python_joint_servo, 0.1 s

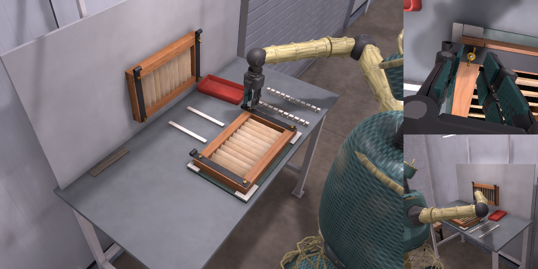R joints 98 43 86 106 -84 -89 -32, 722 -142 104, -1 1 -100, -100 -7 1, 30. Torso joints 599. Base. Camera -107 896 1127, 55 -48 -69, -66 -75 0
arm.servo_j([1.704, 0.758, 1.500, 1.853, -1.464, -1.560, -0.550])
arm.gripper.move(0.030)
torso.move(0.599)
base.move(0.000, 0.000, 0.000)

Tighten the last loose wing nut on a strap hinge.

arm.servo_j([1.696, 0.758, 1.487, 1.855, -1.473, -1.545, -0.523])
arm.gripper.move(0.016)
